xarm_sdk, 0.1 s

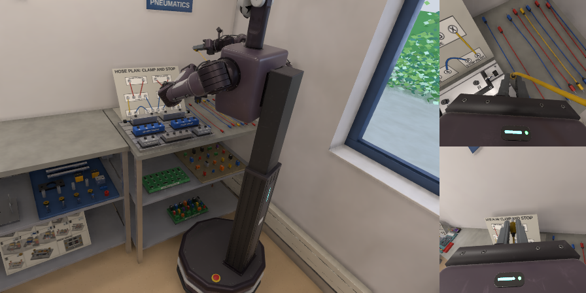R 568 -304 1261, 93 18 -31, 5 -93 -37, 13. L 485 -259 974, 31 -48 -82, -84 -54 0, 13. Base. Camera -457 1032 1612, 43 -75 -51, -82 -56 14
right.set_servo_cartesian([568.4, -304.3, 1261.3, -130.0, -61.2, -43.0])
right.set_gripper_position(97)
left.set_servo_cartesian([484.7, -258.9, 974.5, -179.9, -34.8, -57.4])
left.set_gripper_position(97)
base.move(0.0, 0.0, 0.0)

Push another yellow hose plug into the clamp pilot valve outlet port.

right.set_servo_cartesian([579.0, -299.3, 1245.6, -116.2, -55.6, -53.3])
right.set_gripper_position(2)
left.set_servo_cartesian([489.7, -224.3, 984.6, -179.9, -34.8, -55.9])
left.set_gripper_position(0)
